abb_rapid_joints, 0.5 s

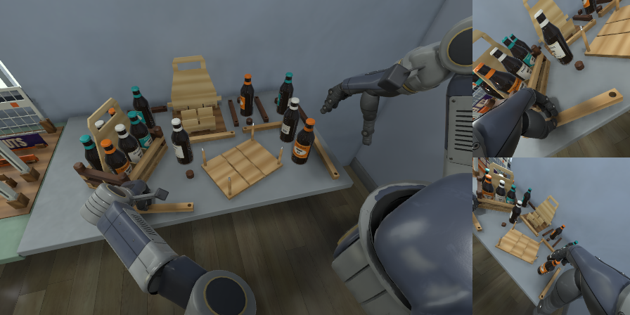R joints -89 -67 146 114 79 -112 4, 330 -428 341, 0 0 -100, 100 0 0, 96, tips 15 -12 123, 21 106 124, 4 106 125, -13 107 122, -28 104 102. L joints -69 59 93 86 -34 -56 -44, 539 34 48, 1 0 -100, -96 27 -1, 4, tips 14 -43 123, 24 -59 125, 6 -65 125, -10 -41 61, -22 -40 55. Torso joints 624. Base. Head -28 48. Camera 101 -40 663, 59 -31 -75, -47 -88 0
T_ROB_R: MoveAbsJ [-89.5,-66.8,146.2,113.5,79.2,-112.2,3.9], vmax, fine, tool0;
T_ROB_R: g_MoveTo 96.0;
T_ROB_R: Set_thumb [14.9,-11.9,123.1];
T_ROB_R: Set_index [21.1,105.6,124.2];
T_ROB_R: Set_middle [3.9,106.2,125.3];
T_ROB_R: Set_ring [-12.6,106.7,121.6];
T_ROB_R: Set_little [-28.2,104.3,102.2];
T_ROB_L: MoveAbsJ [-68.6,58.8,93.4,86.3,-33.7,-56.0,-44.3], vmax, fine, tool0;
T_ROB_L: g_MoveTo 4.3;
T_ROB_L: Set_thumb [14.0,-42.8,123.1];
T_ROB_L: Set_index [23.7,-59.0,124.9];
T_ROB_L: Set_middle [6.2,-65.1,124.5];
T_ROB_L: Set_ring [-9.7,-41.2,61.0];
T_ROB_L: Set_little [-21.7,-40.0,55.4];
Set_torso [623.8];
Set_base [0.0,0.0,0.0];
Set_head [-28.2,48.3];

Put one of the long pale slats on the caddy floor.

T_ROB_R: MoveAbsJ [-89.4,-66.4,146.0,113.7,79.0,-112.1,3.7], vmax, fine, tool0;
T_ROB_L: MoveAbsJ [-68.7,59.7,93.7,84.3,-35.4,-54.2,-43.0], vmax, fine, tool0;
T_ROB_L: g_MoveTo 38.2;
T_ROB_L: Set_thumb [15.1,-16.0,124.0];
T_ROB_L: Set_index [24.7,-74.1,125.1];
T_ROB_L: Set_middle [6.3,-78.2,124.7];
T_ROB_L: Set_ring [-9.7,-39.1,64.7];
T_ROB_L: Set_little [-20.7,-39.0,59.2];
Set_torso [625.2];
